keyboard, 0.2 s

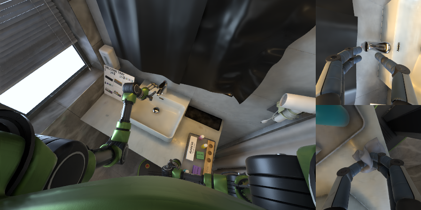R 114 1002 43, 1 100 2, -74 2 -67, 0, tips 0 -5 146, 12 11 145, -12 10 147. L -19 708 532, 68 41 61, -24 91 -34, 30, tips 0 24 146, 12 -23 146, -12 -23 146. Base. Camera 1823, 0 87 49, 100 0 0

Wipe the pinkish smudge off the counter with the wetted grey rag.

R> d14 w26 L> x1
